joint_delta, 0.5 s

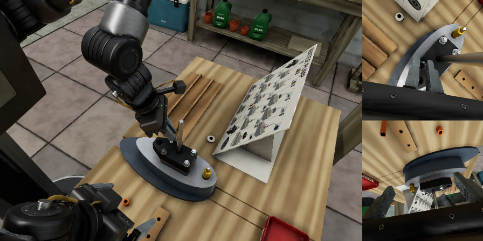R joints 96 27 -93 122 -53 -9 110, 469 -9 992, 17 56 -81, -96 29 0, 110. L joints 119 18 -125 133 -70 -17 40, 479 213 966, 42 15 -90, 34 -94 0, 12. Torso joints 716. Base. Camera 602 -128 1468, -18 61 -77, 94 34 5

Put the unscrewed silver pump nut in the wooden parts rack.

R500499500500500500501500 L506562491518502484439488 B500500500
